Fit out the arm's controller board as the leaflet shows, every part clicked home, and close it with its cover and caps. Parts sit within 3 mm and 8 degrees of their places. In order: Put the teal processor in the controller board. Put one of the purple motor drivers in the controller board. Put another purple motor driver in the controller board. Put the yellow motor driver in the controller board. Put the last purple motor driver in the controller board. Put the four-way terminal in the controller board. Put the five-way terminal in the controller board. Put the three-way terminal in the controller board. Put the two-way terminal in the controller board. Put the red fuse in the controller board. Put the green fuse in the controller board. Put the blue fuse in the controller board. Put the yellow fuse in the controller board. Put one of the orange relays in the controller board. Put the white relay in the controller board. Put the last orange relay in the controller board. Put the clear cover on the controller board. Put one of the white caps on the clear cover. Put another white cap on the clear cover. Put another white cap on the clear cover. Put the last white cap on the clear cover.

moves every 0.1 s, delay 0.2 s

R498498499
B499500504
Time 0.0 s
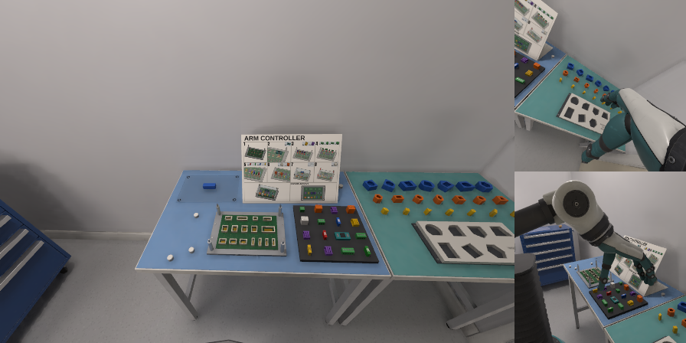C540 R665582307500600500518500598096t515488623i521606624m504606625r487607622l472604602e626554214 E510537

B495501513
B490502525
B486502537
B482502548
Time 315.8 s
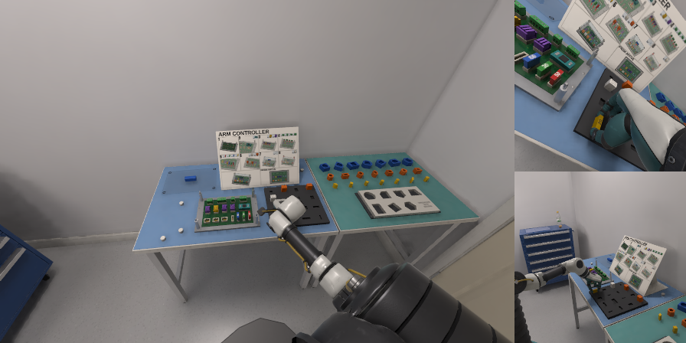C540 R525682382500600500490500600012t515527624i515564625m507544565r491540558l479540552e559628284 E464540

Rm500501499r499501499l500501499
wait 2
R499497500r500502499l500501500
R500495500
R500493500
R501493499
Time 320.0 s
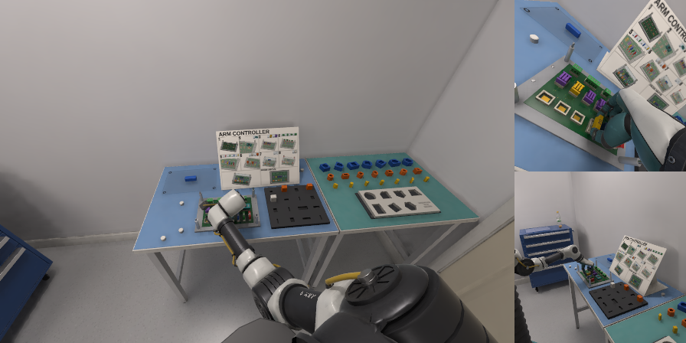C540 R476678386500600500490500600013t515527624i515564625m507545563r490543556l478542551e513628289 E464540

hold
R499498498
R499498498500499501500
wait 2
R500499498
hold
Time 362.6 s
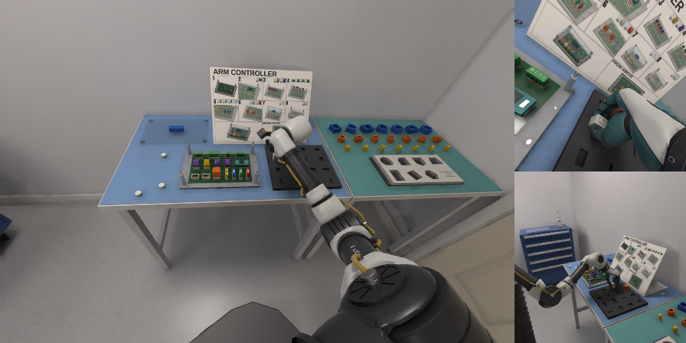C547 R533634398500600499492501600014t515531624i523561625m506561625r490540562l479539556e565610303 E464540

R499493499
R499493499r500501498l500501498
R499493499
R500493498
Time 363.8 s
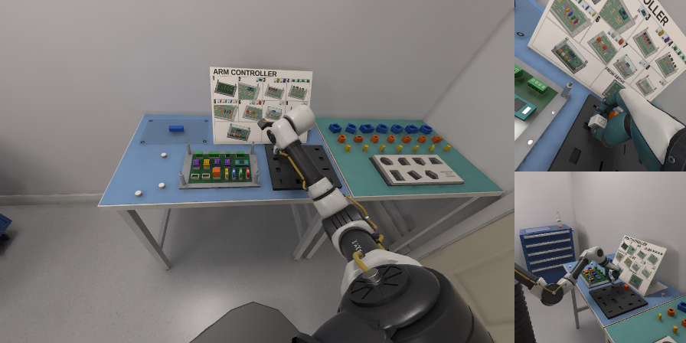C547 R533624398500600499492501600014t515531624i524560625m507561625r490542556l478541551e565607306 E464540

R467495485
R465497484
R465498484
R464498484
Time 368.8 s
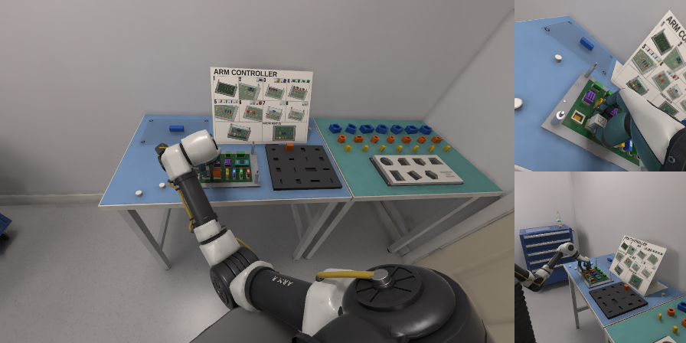C546 R468631370498600500493500600014t516532624i524560625m506560625r490542556l478541551e500619281 E464540

R501507498
R500508498
R500508498
R500509498
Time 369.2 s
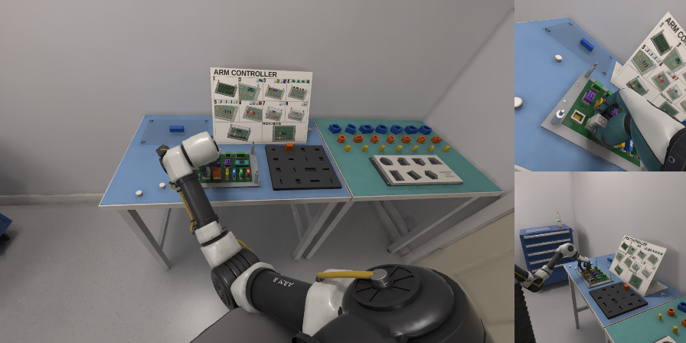C546 R468631371498600502492498600014t516532624i523561625m506560625r490542556l478541551e501619281 E464540

hold
hold
hold
R500506498
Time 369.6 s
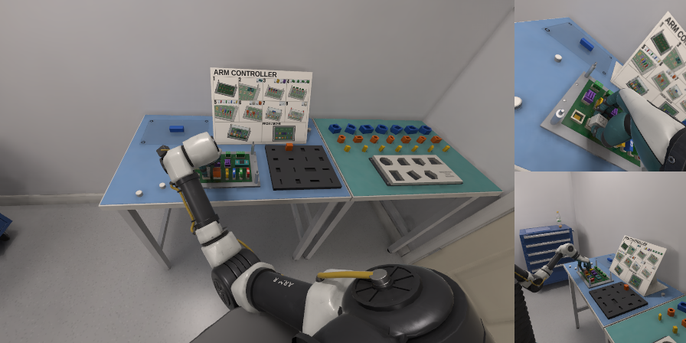C546 R468632371498600502492498600014t516532624i523561625m506560625r490542556l478541551e501620282 E464540

R500506498t503531486i498483493
hold
R500507498
R500508498
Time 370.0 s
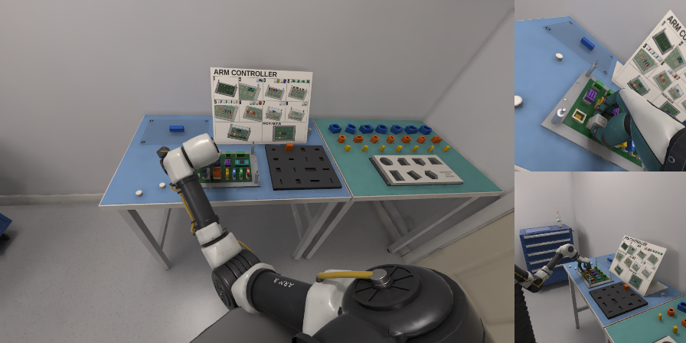C546 R468633371498600502492498600014t516532624i524560625m506560625r490542556l478541551e501620281 E464540

R500508498
R500509498
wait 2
R500507499
R500504499
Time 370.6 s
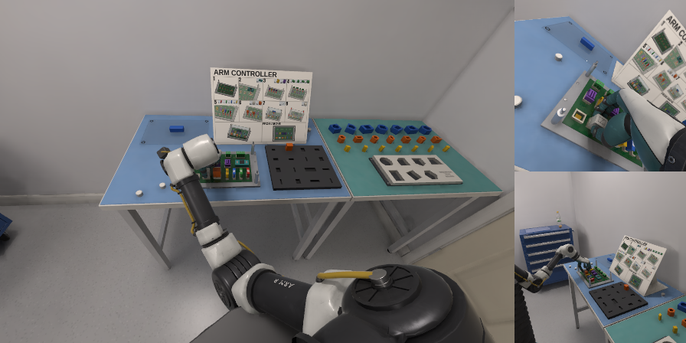C546 R468633371498600502492498600014t516531623i524560625m506560625r490542556l478541551e501620281 E464540

R500503499
R500501499
R500500499
R500499499
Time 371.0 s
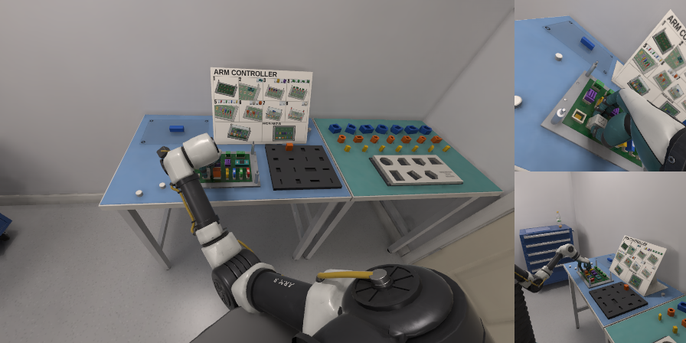C546 R468633371498600501492499600014t516531624i524560625m506560625r490542556l478541551e501620281 E464540

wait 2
Rt501517495i499492498m500493498
R500499499t500501500i500499500m500499500
Rt500498500i500502500m500502500
Rt500496500i500504500m500504500
Rt500494500i500508500m500508500r500499502l500499501
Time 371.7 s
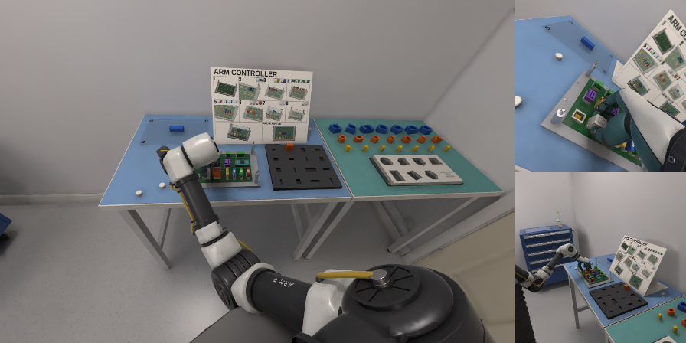C546 R468632370498600501492499600016t516530624i525560626m506560625r490542556l478541551e501620281 E464540

Rt499494500i499508500m500508500r500497503l501497503
Rt499497500i499505500m500505500r500498506l500498505
Rt499500500r500499504
Rr500500503l500500502
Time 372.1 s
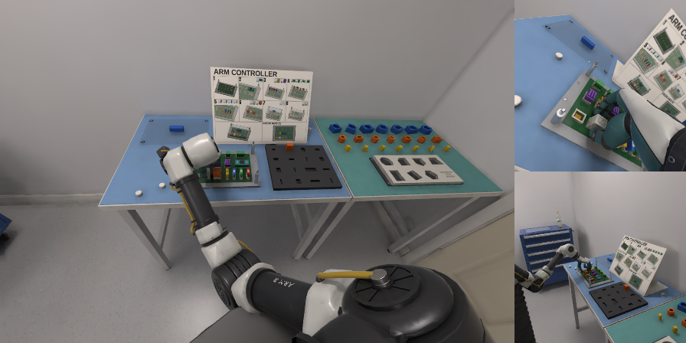C546 R468633370499600501492499600029t516524624i524568625m506568625r490541558l478540552e501620281 E464540

Rr500500502l501500502
Rr500500502
Rr500500502l500500502
Rr500500502l500500502
Rm500501500r500500502
R500497499
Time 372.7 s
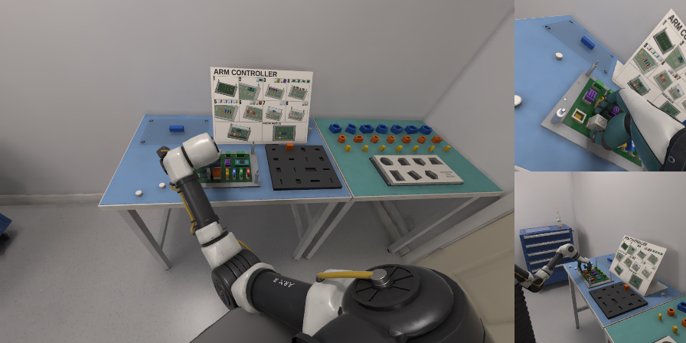C546 R468633370498600501492499600030t515524624i524569625m506569625r490540564l479539558e501620281 E464540

R500494499l500500501
R499490499
R499486499
R500481499
R502477500
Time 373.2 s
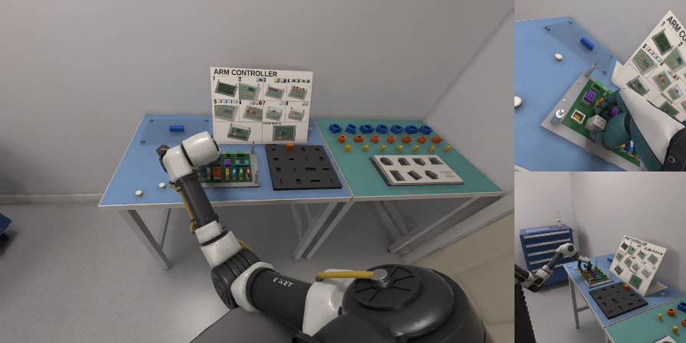C546 R468631370498600501492499600031t515524624i524569625m506570625r490540566l479539559e501619281 E464540

R507478502
R514482504
R524488507
R532495509
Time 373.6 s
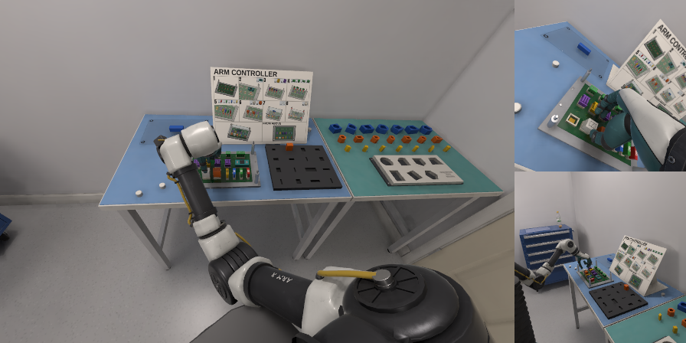C546 R469623371498600501492499600031t515524624i524569625m506570625r490540566l479539560e500617284 E464540

R536498511500499499500
R536498511
R535498512
R535498512
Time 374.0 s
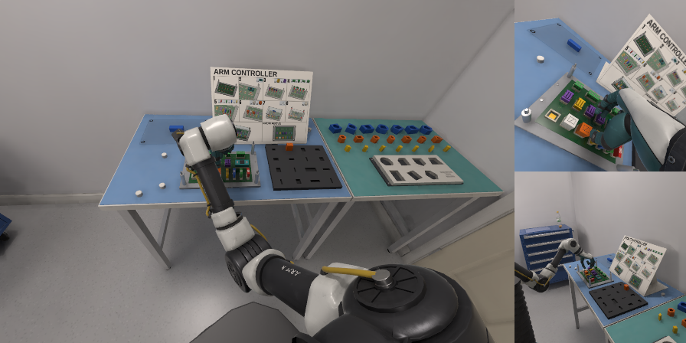C546 R481621374499600501491499600031t515524624i524569625m506570625r490540566l479539560e509619290 E464540

R536497513
R536498513500500499500
R536499513
R536499512
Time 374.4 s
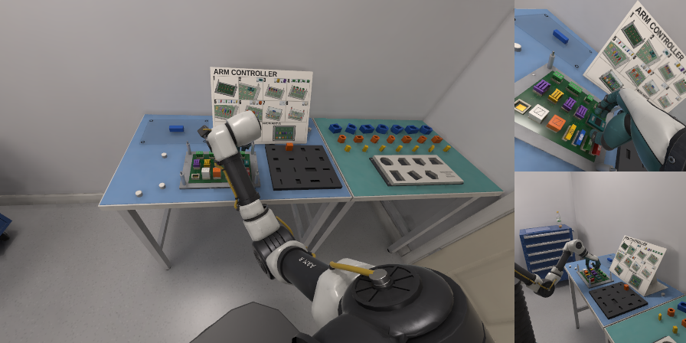C546 R495621380499600501491499600031t515524624i524569625m506570625r490540566l479539560e525620296 E464540

R535499513
R534499514
R533499516
R532499517
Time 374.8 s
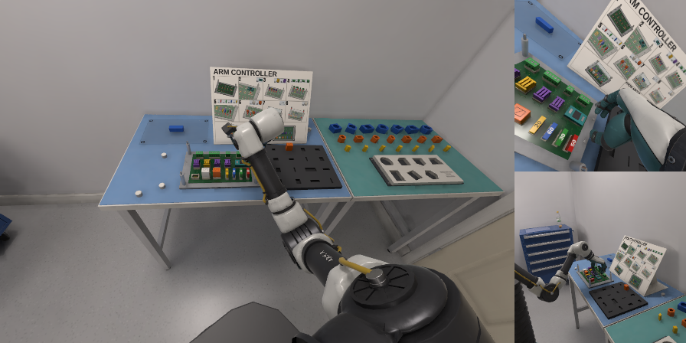C547 R510621385500600501491499600031t515524624i524569625m506570625r490540566l479539560e543617301 E464540

R531500520
R529500522
R528500524500500500500
R527499525
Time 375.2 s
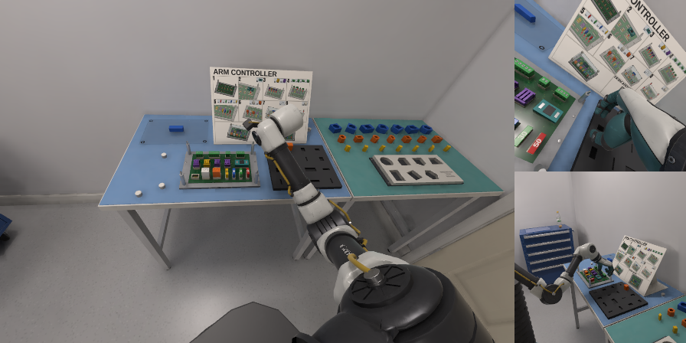C547 R523622393500600500491500600031t515524624i524569625m506570625r490540566l479539560e558611305 E464540

R528499525
R527499524
R526499522
R524499520
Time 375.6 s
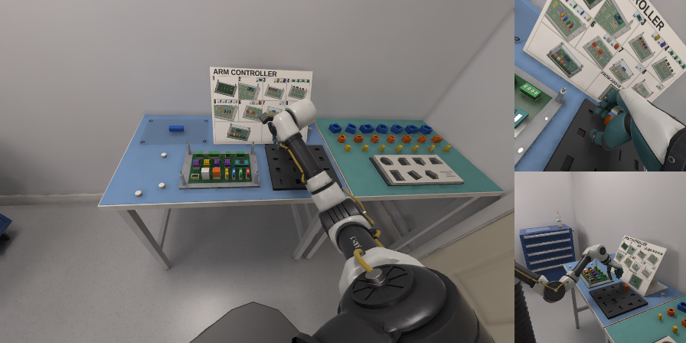C547 R535623403500600500491500600031t515524624i524569625m506570625r490540566l479539560e564605309 E464540

R520500517
R515502513
R510505508
R505505504
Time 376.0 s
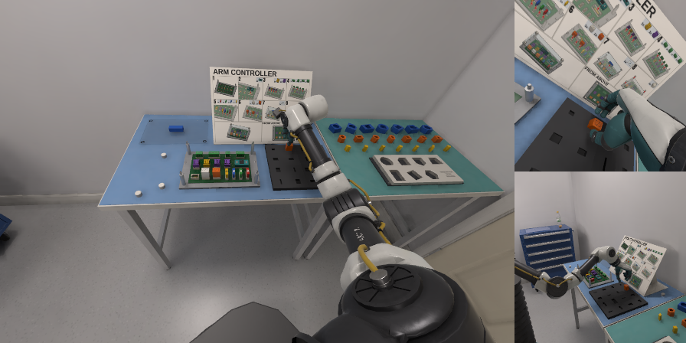C547 R545623412500600500491500600031t515524624i524569625m506570625r490540566l479539560e565599313 E464540

R502505501
R501503499
R500501499
hold
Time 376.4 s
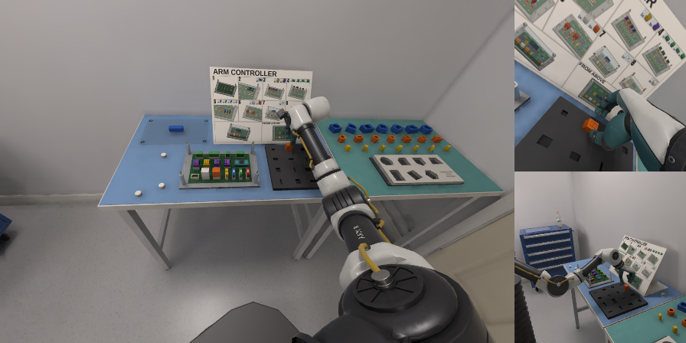C547 R548626415500600500491500600031t515524624i524569625m506570625r490540566l479539560e564599313 E464540

hold
R500498498
hold
R500499498
R500501498500501500500
R500504498
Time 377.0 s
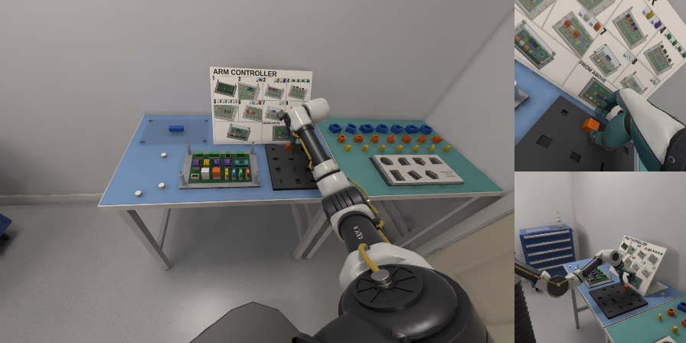C547 R548627415500600500491500600031t515524624i524569625m506570625r490540566l479539560e564599313 E464540

R500507498
R499508498
R499508498
R500507498
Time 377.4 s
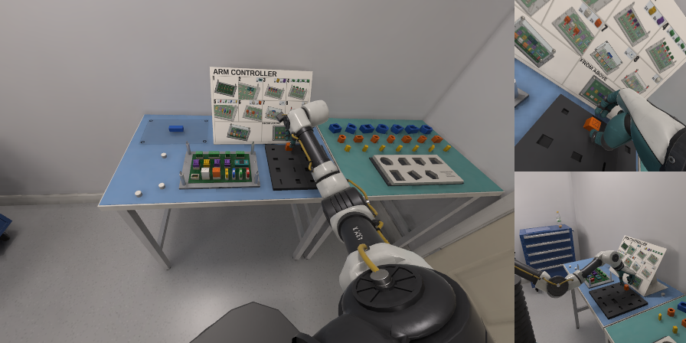C547 R548629414500600500492500600031t515524624i524569625m506570625r490540566l479539560e564600313 E464540

R500506498
R500503499
hold
R500498499
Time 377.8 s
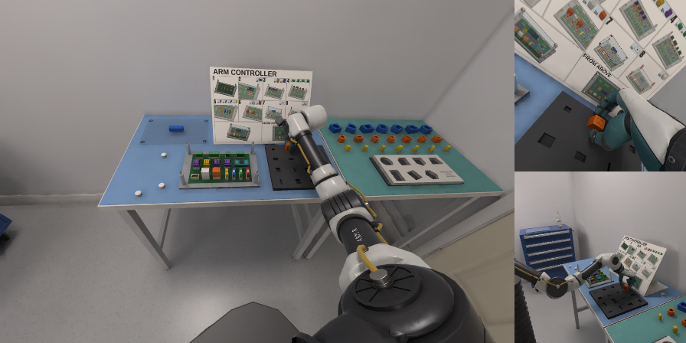C547 R548633414500600500492500600031t515524624i524569625m506570625r490540566l479539560e563601312 E464540

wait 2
Rt500504500i500495500m500495500
hold
Rt500504500i500495500m500495500
Rt500503500i500495500m500495500
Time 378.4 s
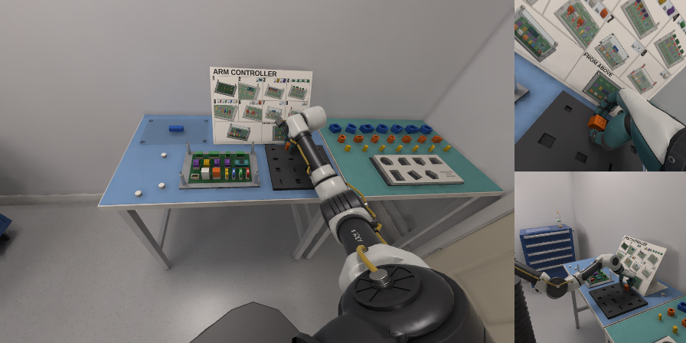C547 R548634414500600500492500600027t515526624i524567626m506567625r490540566l479539560e563601312 E464540

Rt500503500i500495500m500495500
Rt500503500i500494500m500495500
Rt500499500i500498500m500499500
Rt501511497i499495498m500496498r500500499l500500499
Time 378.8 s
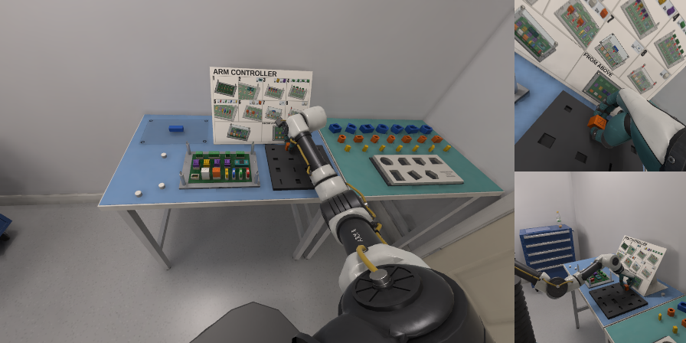C547 R548634414500600500492500600018t515529624i524562626m506562625r490540566l479539560e563601312 E464540

Rt502523492i498490496m500491495r500500497l501500497
Rt503531488i498486494m499487493
Rr500500497l501501497
Ri497485494m499486494r500500497l501500497
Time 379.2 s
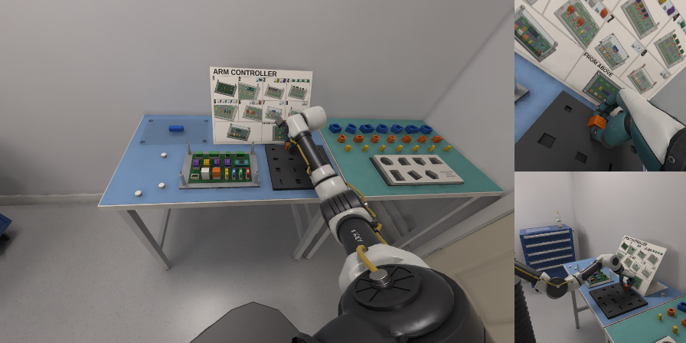C547 R548634414500600500492500600015t515531624i523560625m507560625r490540564l479539558e563601312 E464540

Rt504529488i497485494
Rr500500497l500500498
hold
Rr500501497l500501498
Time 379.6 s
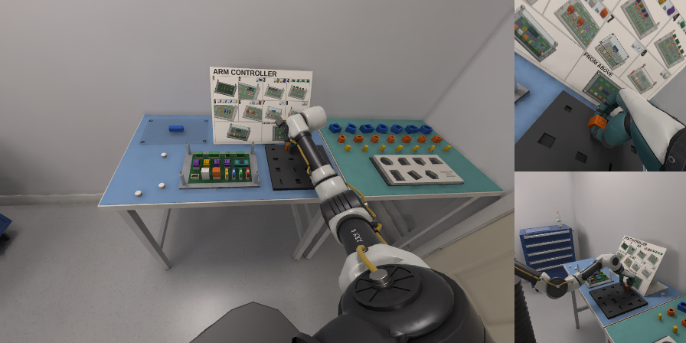C547 R548634414500600500492500600014t515531624i523560625m506560625r491540561l480539555e563601312 E464540

R500496498
R500494498
R500493499m499486493r499501499l500501499
R500493499
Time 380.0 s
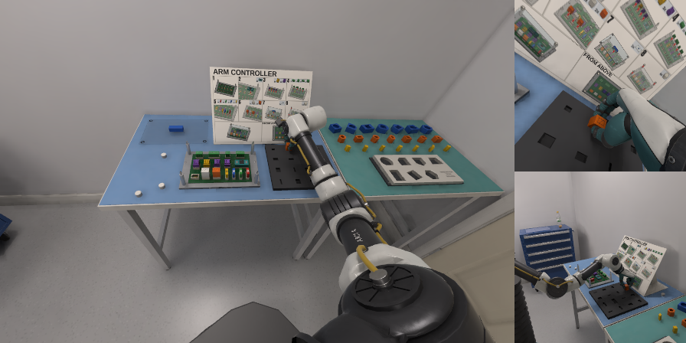C547 R548633414500600500492500600014t515531624i523560625m506560625r491541558l479540552e563601312 E464540

R500493499
R500493498r500501499l500501499
R500493498
R500493498
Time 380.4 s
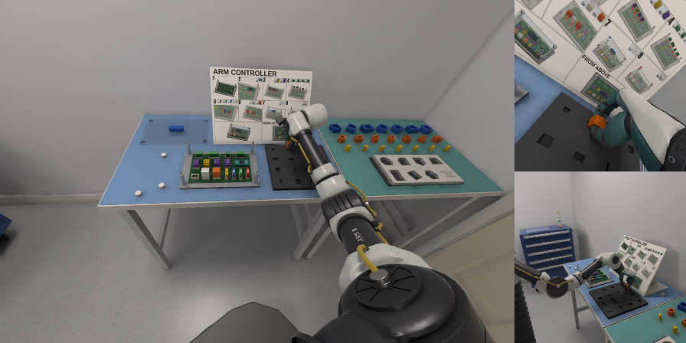C547 R548631415500600500492500600014t515531624i523560625m506560625r490541557l479541552e563601312 E464540

R500490499
R500486499
R500481499
R499478497
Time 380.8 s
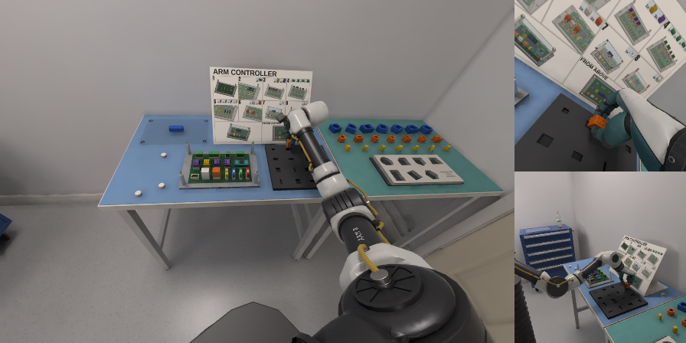C547 R548629414500600500492500600014t515531624i523560625m506560625r490542556l479542551e564600313 E464540

R495479495
R489482492
R480488487
R472494482500500501500
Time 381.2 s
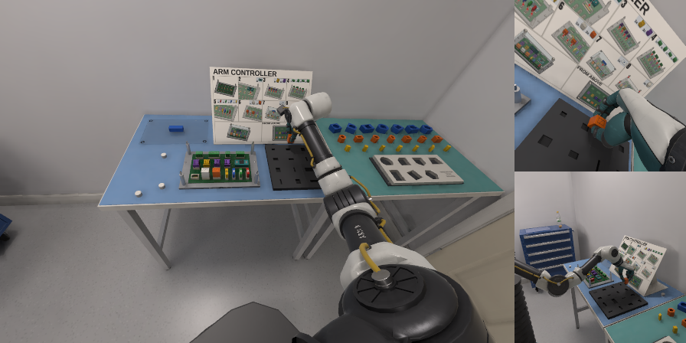C547 R547621414500600500492500600014t515531624i523560625m506560625r490542556l479542551e565598314 E464540

R469498478
R468498477
R468497477
R468497477
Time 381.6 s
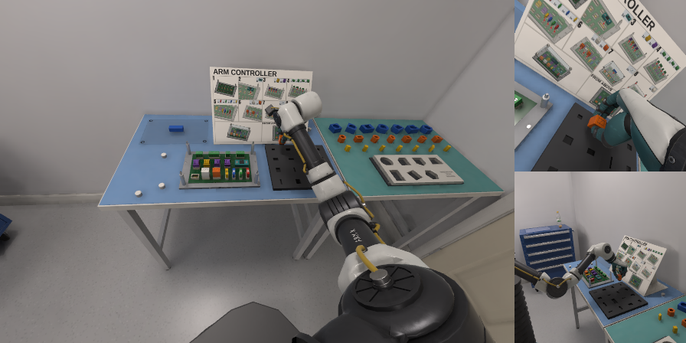C547 R536619407499600501492499600014t515531624i523560625m506560625r490542556l479542551e562602312 E464540

R469498478
R468499478500499500500
R467499479
R466499478
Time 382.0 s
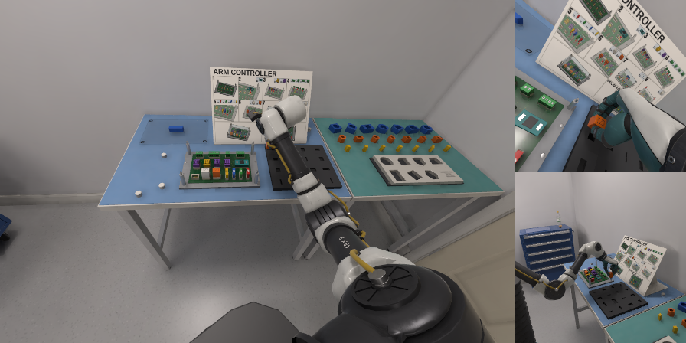C547 R523619398499600501492499600014t515531624i523560625m506560625r490542556l479542551e555608309 E464540

R466498479
R467498481
R466498482
R464497483
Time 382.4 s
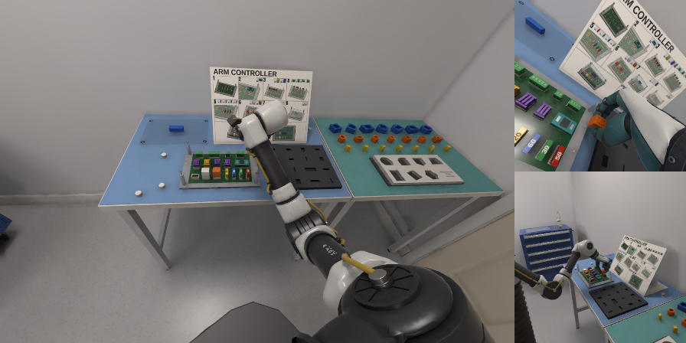C547 R509619390499600501491499600014t515531624i523560625m506560625r490542556l479542551e542614305 E464540

R464497484
R464497484
R464498484
R464498485
